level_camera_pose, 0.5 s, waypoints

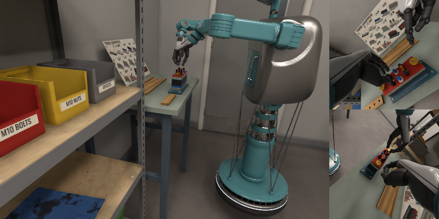R 110 197 1414, 3 99 11, -29 12 -95, 0, tips 32 78 95, 29 110 122, 6 40 64. L 100 200 1224, -1 100 1, 96 1 -29, 11, tips 15 -34 124, 24 -60 125, 6 -60 125. Base. Camera 1210, 1 37 93, 100 -3 0
R527549604503599511471512405000t500500500i500500500m500500500 L525550556499600501596501471011t500500500i500500500m500500500 B500500500

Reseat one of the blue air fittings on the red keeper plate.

R527549600m500499501 L531550548500600500596500471012i500501500m500501500
